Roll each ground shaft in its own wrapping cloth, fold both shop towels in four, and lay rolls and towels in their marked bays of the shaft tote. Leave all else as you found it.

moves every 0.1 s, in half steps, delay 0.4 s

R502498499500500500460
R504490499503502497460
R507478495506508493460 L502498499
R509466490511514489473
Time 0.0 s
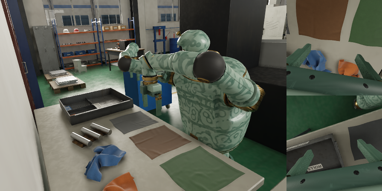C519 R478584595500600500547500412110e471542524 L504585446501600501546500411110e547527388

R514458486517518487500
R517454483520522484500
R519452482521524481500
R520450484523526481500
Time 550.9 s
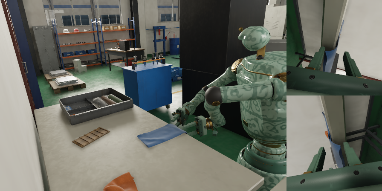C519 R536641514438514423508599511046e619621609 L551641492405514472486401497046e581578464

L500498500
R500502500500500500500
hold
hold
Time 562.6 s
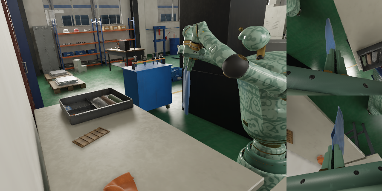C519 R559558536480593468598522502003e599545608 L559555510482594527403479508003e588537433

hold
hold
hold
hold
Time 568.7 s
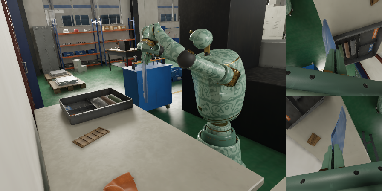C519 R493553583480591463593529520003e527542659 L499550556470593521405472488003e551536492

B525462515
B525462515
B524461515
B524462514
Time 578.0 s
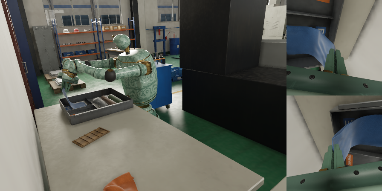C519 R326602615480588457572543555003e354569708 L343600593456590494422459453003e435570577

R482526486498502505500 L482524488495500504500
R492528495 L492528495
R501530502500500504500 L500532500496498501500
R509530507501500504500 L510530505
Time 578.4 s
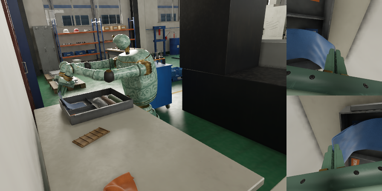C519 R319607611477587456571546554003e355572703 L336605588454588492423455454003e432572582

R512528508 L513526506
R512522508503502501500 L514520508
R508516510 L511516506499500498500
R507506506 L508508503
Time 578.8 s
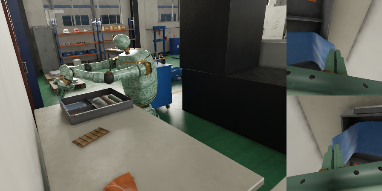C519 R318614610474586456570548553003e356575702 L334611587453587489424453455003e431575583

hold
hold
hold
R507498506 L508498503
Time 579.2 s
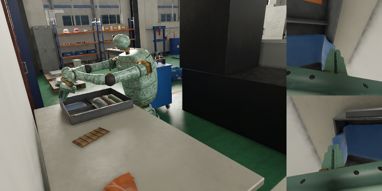C519 R320618611473586457570548553003e356578704 L336616589453587489424453455003e433578581

R514500509502500499500 L514500508501498497500
R523502515503500497500 L520502514500498496500
R527502520505500496500 L526502518502498493500
R530504523504502494500 L529504521502500493500
R533506524506502493500 L532506522503500492500
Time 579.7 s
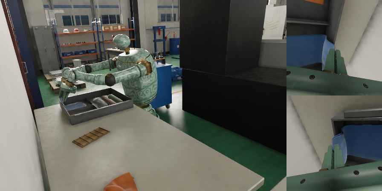C519 R321618612473586457570548553003e355578704 L337616589453588489424453455003e434579580

R533508526506500493500 L532506522504498494500
R535508525507500495500 L532506522503498492500
R535510523506500493500 L532508522503500492500
R535512523506500493500 L532512522503500492500
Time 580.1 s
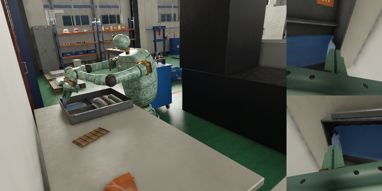C519 R326619616476588460572544554003e355578708 L343617593457590489422457454003e435579578

R535514523506500493500 L532514522504500494500
R532514522504500494500 L532514522504500494500
R529512519504500494500 L529512521504500494500
R524510517504500494500 L525512516504500494500
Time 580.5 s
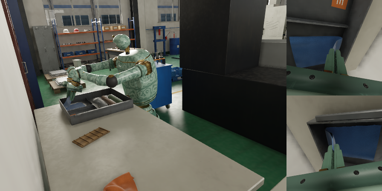C519 R333621620480591464574539555003e354579712 L349619598461592492421462452003e437580576

R518508512 L520508512502500495500
R514506509501500497500 L514506509
L508502505501500497500
R503500503
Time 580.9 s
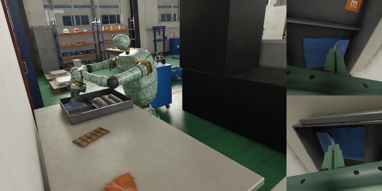C519 R340624625483593466575534556003e354580715 L355622602465593494419467451003e439582574

hold
hold
R503502503 L503502503
R507504506 L509504507
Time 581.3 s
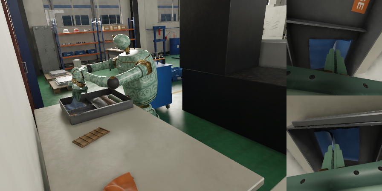C519 R342626626485593467576532557003e353581716 L358623603467594496419469451003e440583573

R508506510 L513508512498500501500
R511508511 L516510513
R511510511 L516514513
R512512510 L516518513500500500500
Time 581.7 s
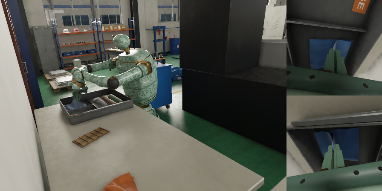C519 R342626626485593467576532557003e353581717 L358624604467594496419469451003e440583573

R512516510501500502500 L516520513
R512518510 L516520513498500501500
R510518509 L515520511
R510518509 L512522510
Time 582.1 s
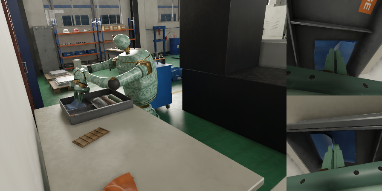C519 R344628628485593467576532557003e353582719 L361626606466594495419468451003e442584572

R507518508 L510520509
R507516506 L508518505
R506512504 L508514503
R505508502 L505512502
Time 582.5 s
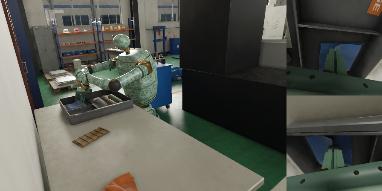C519 R346632630484593467576533557003e354584720 L364631609466594494419468451003e443587571

R503504503
hold
hold
hold
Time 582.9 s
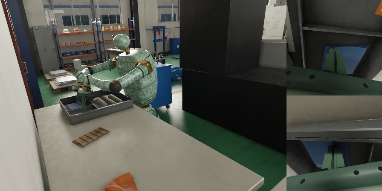C519 R348635631484593467576533557003e354586722 L365634610466594494419468451003e444589571

R500500500498500501516 L502498499500500500516
hold
hold
hold
hold
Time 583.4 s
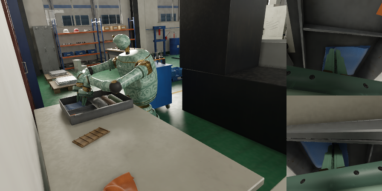C519 R348636631484593467576533557003e354586722 L365635610466594494419468451003e444590571

hold
R503496503 L503496503
R508492505 L508494505
R512488508 L512488508
R517482511 L517482511
R517476511 L518476512
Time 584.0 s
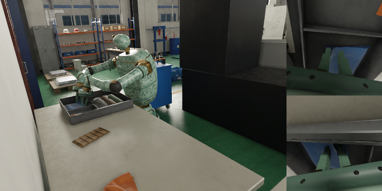C519 R348636631484593467576533556019e354587722 L365635610466594494419468451019e444590571

R514470509 L514470509
R512468508 L509466507
R507464506 L506464504
R503464503 L503464503
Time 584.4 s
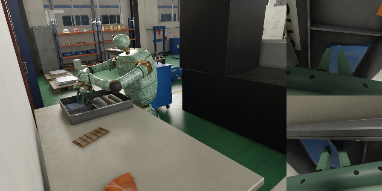C519 R350633633484593466575534556019e354586724 L368632611466594494419468451019e444588570

R503462501 L503464501
R503464503 L503464501
R501462502 L502464499
R499464503 L501464497
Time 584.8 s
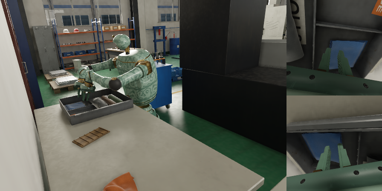C519 R352626634484593466575534556019e353583725 L370625613466594494419468451019e444584569

R498464501 L500464496
R494464502 L500462494
R493462503 L500464494
R491464504 L501464491
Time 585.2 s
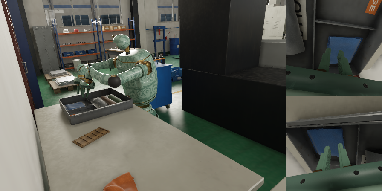C519 R352619635484593466575534556019e353579725 L370618613466594494419468451019e444579569

R491466504 L500466489
R491468504 L500466489
R491472504 L500472489
R493478503 L501476491
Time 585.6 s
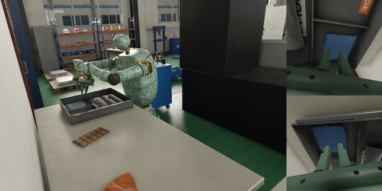C519 R351611635484593466576533556019e352574724 L370611611466594494419468451019e443574568

R494484502 L499482492
R497488503 L500488496
hold
hold
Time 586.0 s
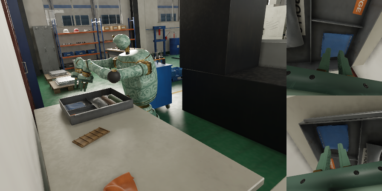C519 R349605636484593467576533556019e352571725 L370604609466594494419468451019e444570568

hold
B500501500
B500505500
B500510500
B501516500
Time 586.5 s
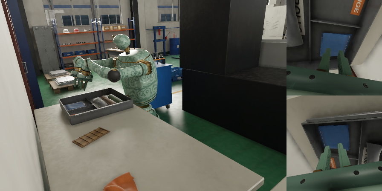C519 R348603636484593466575533556019e352570725 L370602608466594494419468451019e444568567

B501521500
B501527499
R502498499 B501532499
B502537499
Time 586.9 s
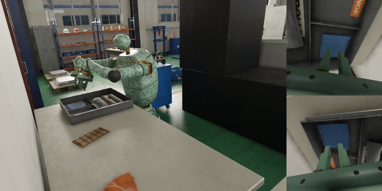C519 R350603634484593466575533556019e353570723 L371602606466594494419468451019e445568566

B502542499
B502547499
B502551499
B502555499
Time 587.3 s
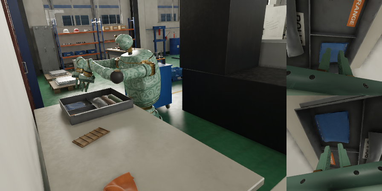C519 R356603624484593466576533556019e359570714 L377602596466594494419468452019e451568556

B502559499
B502562499
B503565499
B503569499
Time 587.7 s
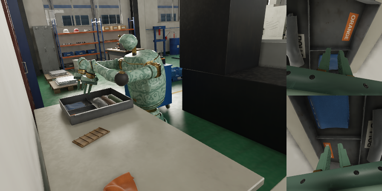C519 R366603607484593467576533556019e369570698 L387602579466594494419468452019e460568540

B503572499
B503573499
B503575499
B503576499
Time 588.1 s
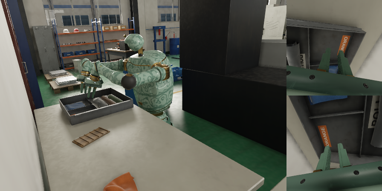C519 R380603585484593467576533556019e383570676 L401602557466594495418468452019e474568518

B503577498
B503577498
B503577499
B503576499
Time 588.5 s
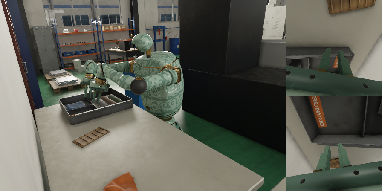C519 R395603559484593467576533556019e398569651 L417602530466594495418468452019e489568492

B503577499
B503576498
B503573499
B503570499
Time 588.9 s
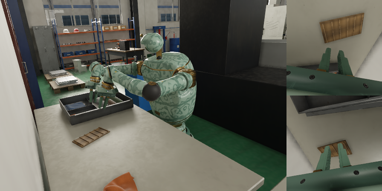C519 R412603532483593467576533555019e415569624 L433602503466594495418468453019e505568465

B503569498
B503566499
B503563499
B502560499
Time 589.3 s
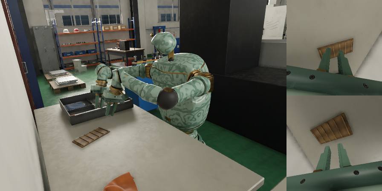C519 R428603505483593467576533555019e432569597 L449602476466594495418468453019e521568438

B502555499
B502550499
B502547499
B502543500
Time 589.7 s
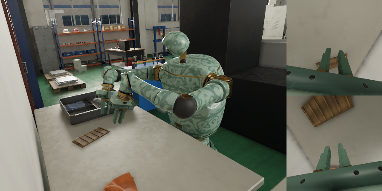C519 R441603482483593467577533555019e446569573 L462602453466594495418468453019e534568414

B502537500
B501532499
B501527499
B501522499
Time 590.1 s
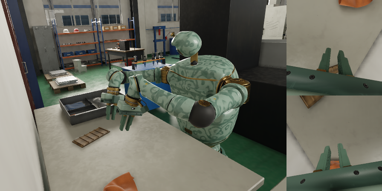C519 R452603464483593467577533555019e457569555 L473603435466594495418468453019e545568395

B501516500
B500511500
hold
hold
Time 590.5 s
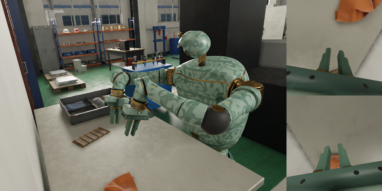C519 R458603453483593467577533554019e464569543 L479602425466594495417468454019e552568383

hold
hold
hold
hold
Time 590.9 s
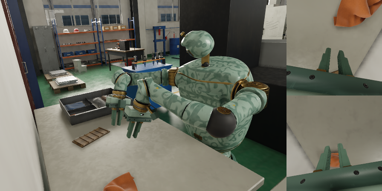C519 R460603450483593467577533554019e467569539 L481602421466594495417468454019e554568379

hold
R500496496502500499540 L501496491502494499540
R503494490502502499540 L501492480502490499540
R502490484504502499534 L500488468504484499528
R503488480504502499500 L501488459506478498500
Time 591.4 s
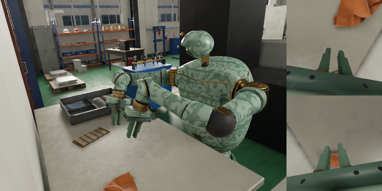C519 R460603450483593467577533554019e467569539 L481602421466594495417468454019e554568379

R503488475506502498500 L500486451507474497500
R504488473505504496500 L500484449508474499500
R506488470505504496500 L500484449506472500500
R505486468506504498500 L500488449506472498500
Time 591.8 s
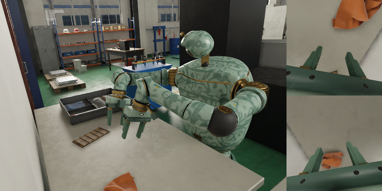C519 R460603448483593469578532554059e467568536 L481601418467594495421469448059e555567378

R507488467506502498500 L498490449507472497500
R506488466504502499500 L497490448507472497500
R508490465504504499500 L499490447506472498500
R508490465506504498500 L501492446506474498500
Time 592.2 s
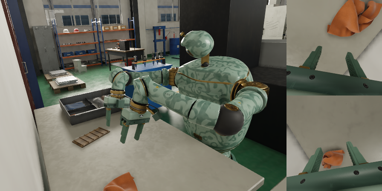C519 R461600443485595473580528553060e467565528 L480598407469595494432473432060e559564375

R508490465505502496500 L501496446507474497500
R507490463505502496500 L501496446507472497500
R508494460506502498500 L501498446506472498500
R508492459504502500500 L502498444504472500500
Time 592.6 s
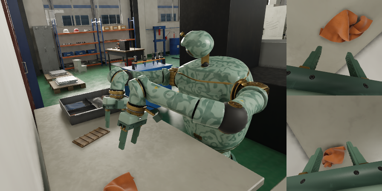C519 R462598435486596476581524553060e469562519 L479597396473596493447479418060e560562374

R509492458505502502500 L501500442503472501500
R509492458507502502500 L500500444502472499500
R511494455507500502500 L500502444504472499500
R509494451504500500500 L501502442504472499500
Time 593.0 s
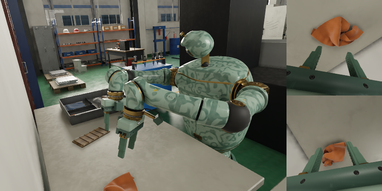C519 R463597427489598481583520552060e473559508 L479596384477597493464484408060e561561373

R511494451504500500500 L503504441504472499500
R511494451506502500500 L502504444504472499500
R512494454504502500500 L501506448504474499500
R511496462505500502500 L500504455502478499500
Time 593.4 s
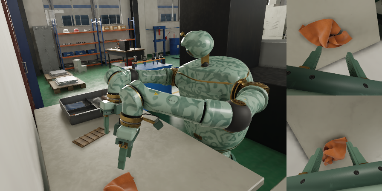C519 R465595418488598486583517552060e479556496 L479596372479597491483487402060e562561373

R508498471 L500504468500484500500
R507496478501500502500 L500500478500490500500
L500500489500494500500
hold
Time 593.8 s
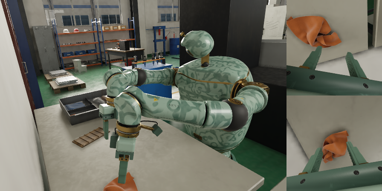C519 R467595408489599490584514552060e491554482 L479598360482598490503491400060e560560375

hold
hold
R498498507499500498476 L501500504500506500488
R498498518499500496500 L501500508499514498500
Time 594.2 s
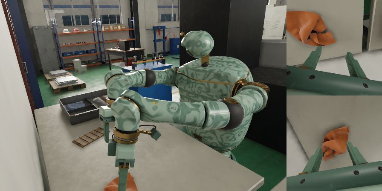C519 R468594403488599492584514553060e501553474 L479599355483598490512492401060e558560376

R494496530496500495500 L501500515497520497500
R493496537493500494500 L502500521497526497500
R491494542493500494500 L502502523497530497500
R491494544493498492500 L502504523498532494500
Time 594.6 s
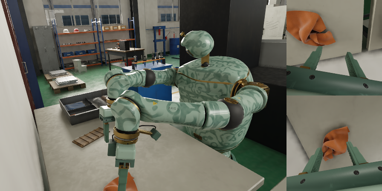C519 R468594404489599492584514553056e500553475 L479599355483598490510492401048e558560376

R491494544493498492500 L502504523498532494500
R491496544493500492500 L500504523496532495500
R492496541493500492500 L502506523496532495500
R492496541495498491500 L502506523496534495500
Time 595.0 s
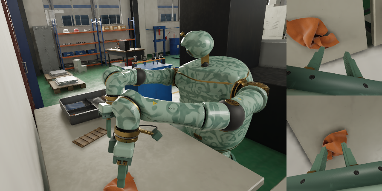C519 R466594410492599488584513552036e487553486 L479599358484598491492489401048e559561375

R492496540495498491500 L501506525496532495500
R490496540493498492500 L499506526498532494500
R491496538493500492500 L499506526498532494500
R491496538493500492500 L499506524496534495500
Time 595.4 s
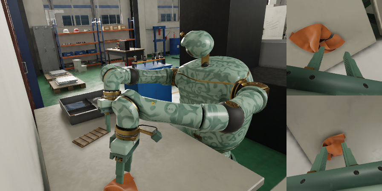C519 R464593419497598482585512552036e478556499 L479601363485599492469488406048e558563375

R492498535493500492500 L500508523497534497500
R491498533493498492500 L500508523499532496500
R493500533492498490500 L501506525499532496500
R493498533492500490500 L499506526499532496500
